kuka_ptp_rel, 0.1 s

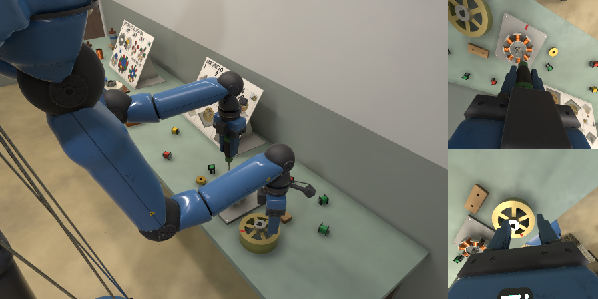R joints 20 11 94 0 -105 -150, 475 -363 112, 0 0 -100, -77 -63 1, 55. L joints -36 43 60 0 -103 -144, 560 -131 208, 0 0 -100, 0 100 0, 30. Torso joints 794. Base. Camera -109 -683 836, 62 53 -59, 65 -76 1

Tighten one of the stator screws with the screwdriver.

R: PTP_REL {A1 0.00, A2 0.05, A3 -0.10, A4 0.00, A5 0.03, A6 0.00}
L: PTP_REL {A1 -0.04, A2 0.09, A3 -0.17, A4 0.00, A5 0.07, A6 10.97}
L: GRIP(0.4)
